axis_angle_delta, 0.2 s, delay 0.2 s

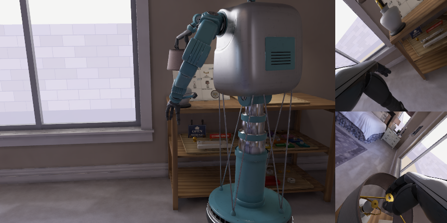R 511 163 1108, 0 0 -100, 52 85 0, 17, tips 15 30 124, 24 61 126, 7 62 126. L 191 375 740, 0 0 -100, -100 0 0, 96, tips 15 12 123, 21 -106 124, 4 -106 125. Base. Camera -1048 944 1097, 90 -39 -22, -40 -92 -2

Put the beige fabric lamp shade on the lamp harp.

right position: -0.3 0.0 -4.4; rotation: -0.30 -0.05 -0.95 0.1; gripper: 0.2; thumb: 0.0 0.3 -0.1; index: 0.0 -0.2 0.0; middle: 0.0 -0.2 -0.1
left position: 0.0 0.0 -0.1
base: 0.0 0.0 0.0
